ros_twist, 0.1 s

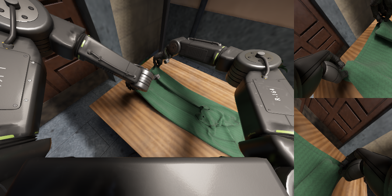R 667 -71 933, 8 -1 -100, 63 77 4, 0, tips 12 37 102, 17 49 105, 4 49 104, -11 44 103, -23 45 92. L 482 57 935, 11 -4 -99, -81 -58 -7, 0, tips 14 -38 102, 18 -50 105, 3 -48 104, -11 -45 102, -24 -46 92. Base. Head 0 56. Camera 126 -1 1361, 56 0 -83, 0 -100 0

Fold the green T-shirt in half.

right_twist: {linear: {x: -0.004, y: -0.006, z: 0.052}, angular: {x: -0.08, y: -0.08, z: 0.00}}
right_gripper: {position: 0.000}
right_thumb: {thumb_x: 0.000, thumb_y: 0.000, thumb_z: 0.000}
right_index: {index_x: 0.000, index_y: 0.000, index_z: 0.000}
right_middle: {middle_x: 0.000, middle_y: 0.000, middle_z: 0.000}
right_ring: {ring_x: 0.000, ring_y: 0.000, ring_z: 0.000}
right_little: {little_x: 0.000, little_y: 0.000, little_z: 0.000}
left_twist: {linear: {x: -0.009, y: 0.004, z: 0.043}, angular: {x: 0.00, y: 0.01, z: -0.09}}
left_gripper: {position: 0.000}
left_thumb: {thumb_x: 0.000, thumb_y: 0.000, thumb_z: 0.000}
left_index: {index_x: 0.000, index_y: 0.000, index_z: 0.000}
left_middle: {middle_x: 0.000, middle_y: 0.000, middle_z: 0.000}
left_ring: {ring_x: 0.000, ring_y: 0.000, ring_z: 0.000}
left_little: {little_x: 0.000, little_y: 0.000, little_z: 0.000}
cmd_vel: {linear: {x: 0.000, y: 0.000}, angular: {z: 0.00}}
head: {pan: 0.00, tilt: 0.00}
